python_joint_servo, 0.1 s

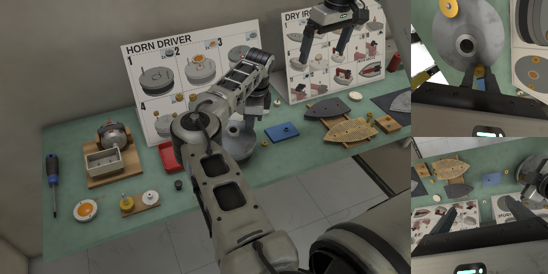R joints 96 37 -70 78 -90 114 -138, 506 -229 272, 0 0 -100, 0 100 0, 110. L joints 85 -1 -90 57 85 -87 -63, 515 -39 82, 0 0 -100, 85 -52 0, 22. Torso joints 379. Base. Camera 37 322 677, 61 -28 -74, -43 -90 -1
right.servo_j([1.669, 0.654, -1.219, 1.367, -1.576, 1.988, -2.416])
right.gripper.move(0.110)
left.servo_j([1.477, -0.025, -1.562, 0.988, 1.487, -1.526, -1.104])
left.gripper.move(0.022)
torso.move(0.379)
base.move(0.000, 0.000, 0.000)

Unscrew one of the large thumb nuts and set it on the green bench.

right.servo_j([1.663, 0.657, -1.220, 1.372, -1.578, 1.983, -2.415])
left.servo_j([1.473, -0.025, -1.565, 0.989, 1.485, -1.521, -0.571])
left.gripper.move(0.012)
torso.move(0.381)
